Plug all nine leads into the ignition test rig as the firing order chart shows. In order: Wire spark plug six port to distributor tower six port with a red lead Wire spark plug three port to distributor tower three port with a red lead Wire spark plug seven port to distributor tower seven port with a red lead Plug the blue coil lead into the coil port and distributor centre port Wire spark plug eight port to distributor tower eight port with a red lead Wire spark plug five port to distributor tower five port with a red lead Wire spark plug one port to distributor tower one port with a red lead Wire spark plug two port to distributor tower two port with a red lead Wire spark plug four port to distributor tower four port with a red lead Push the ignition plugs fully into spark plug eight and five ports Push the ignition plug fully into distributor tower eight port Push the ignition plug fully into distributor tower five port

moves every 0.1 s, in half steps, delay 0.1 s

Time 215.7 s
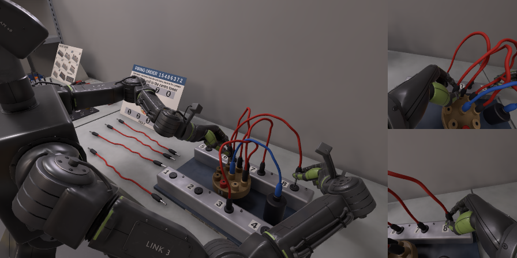C531 R574619382456563564582498557003t518535624i518561626m507545563r490543556l478542551e509606306 L522612404568566468457499410004t520467624i520441626m507454563r490457556l478459551e437578460

R497514499 L498512501
R498514501 L496512502
R497508504 L496510500
R496502502
hold
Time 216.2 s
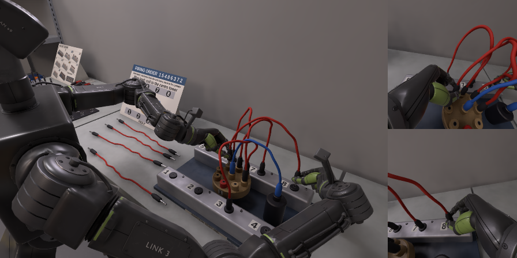C531 R574622382456563564582498557003t517535624i518561626m507545563r490543556l478542551e508607306 L523615404568566468457499410004t521467624i520441626m507454563r490457556l478459551e437580460

Lt500480493
hold
hold
R496498502502500499500 L497502499503500501500
R496500500 L497506499504500503500
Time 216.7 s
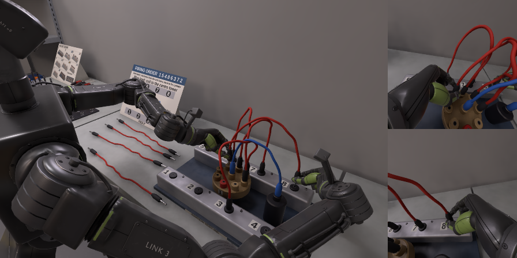C531 R574622382457563564582498557003t517535624i518561626m507545563r490543556l478542551e508607306 L523615404568566468457500410004t520467624i520441626m507454563r490457556l478459551e437580459

R496502500502500499500 L497514499504500504500t501478492i500522490
R496502500503500501500 L497520499504500504500t501474489i501526487
L497528499t502470486i503530484
R496502502t502525490i502474489 L497532499t502466483i506532482
R496504502t503529487i504470485 L496536500t501462479i507534480e497534495
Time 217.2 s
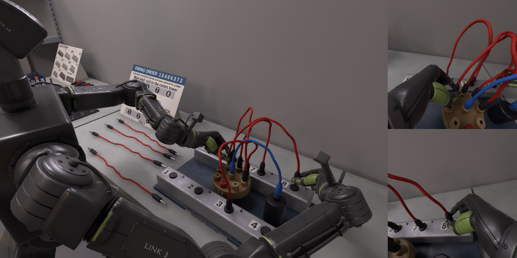C531 R574623382457562565582497557003t518535624i518561626m507545563r490543556l478542551e507608306 L523618404567568470458502409004t522467624i516443624m507454563r490457556l478459551e438581458

R496508502t503533484i504466482 L496536500t499458477i508537476e494540496
R498514501t504537481i505463479 L496526500500500504500
R498522501t505540477i508460476 L496516500
R498528501t506542475i509459474 L497508499
R496528500t505542476 L497500499
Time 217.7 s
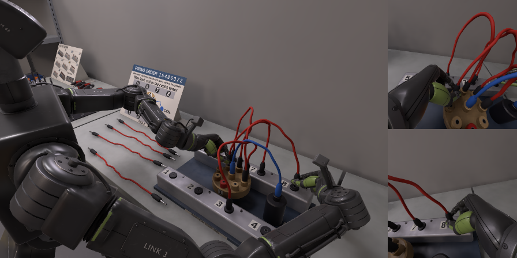C531 R574625382457561566582496557002t518536624i516561625m507545563r490543556l478542551e507609307 L523620404567568470458502409004t522468624i517443624m507454563r490457556l478459551e437586458

R496532500t504541476 L497496499
R496536500 L497492499
R494526501 L497492499
R494514501 L497492499
R494502501 Lt502458476
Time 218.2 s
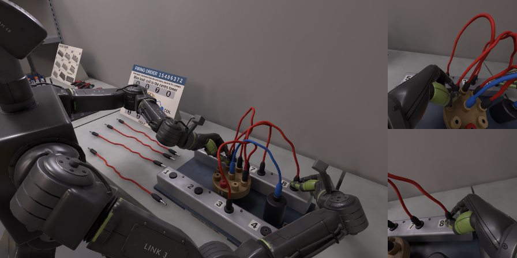C531 R574627382457561566582496557002t520536624i516560625m507545563r490543556l478542551e507610307 L523620404566569470458501409004t521468624i516443624m507454563r490457556l478459551e437585458

R494494501
R494490501
R496488500 L496492500
R496488500
hold
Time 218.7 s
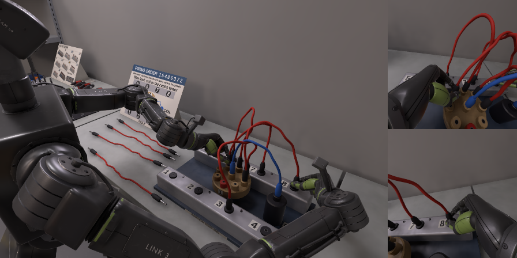C531 R574627382456562565582497557002t518536624i516560625m507545563r490543556l478542551e507610307 L523620404566569470458501409004t521467624i516443624m507454563r490457556l478459551e437585458

hold
Rt503531485i506469485
Rt501510497i502490497
Rt500499500i500501500
Rt501497500i500503500
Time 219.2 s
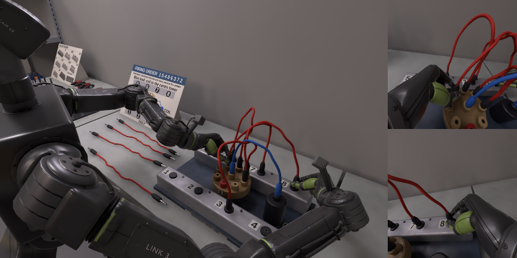C531 R574626382456562565582497557004t516534625i516562625m507545563r490543556l478542551e507610306 L523620404566569470458501409004t520467624i516443624m507454563r490457556l478459551e437585458

Rt501494500i500505500m500500501
Rt500490500i500510500m500500502r500499502l500499501
Rt499491500i500507500m500499507r500498506l500498505 Lt504458476i509537477
Rt498496500i499502500m500500506r500498505l500498504
Rm500500506r500498504
